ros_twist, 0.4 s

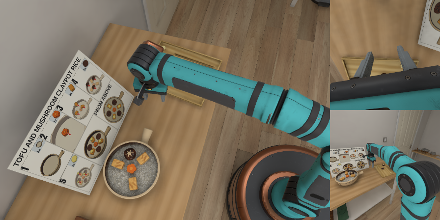R 727 -171 103, 0 0 -100, 100 8 0, 55. Camera 528 192 898, 17 -37 -91, -97 -25 -8

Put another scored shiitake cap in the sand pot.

twist: {linear: {x: -0.035, y: -0.220, z: -0.016}, angular: {x: 0.00, y: 0.00, z: -0.27}}
gripper: {position: 0.055}
